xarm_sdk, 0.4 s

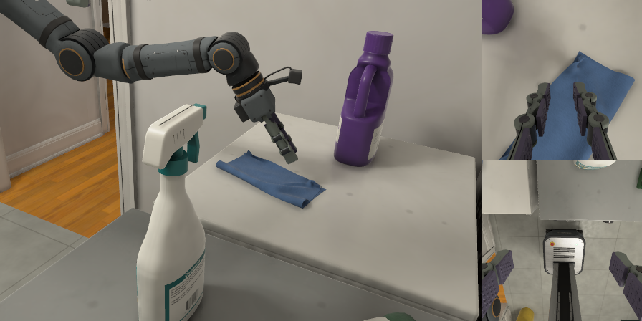R 606 34 359, 0 0 -100, 0 -100 0, 106. L 748 372 66, 54 21 -81, 36 -93 0, 28. Camera 988 -409 432, -36 82 -44, 90 43 7
right.set_servo_cartesian([606.0, 33.9, 359.2, -179.9, 0.2, 0.0])
right.set_gripper_position(850)
left.set_servo_cartesian([747.9, 371.5, 66.5, 179.7, -35.6, 21.4])
left.set_gripper_position(224)

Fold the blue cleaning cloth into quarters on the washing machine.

right.set_servo_cartesian([606.3, 34.1, 359.2, -179.9, 0.2, 0.0])
left.set_servo_cartesian([708.8, 369.8, 71.7, 177.1, -26.6, 40.0])
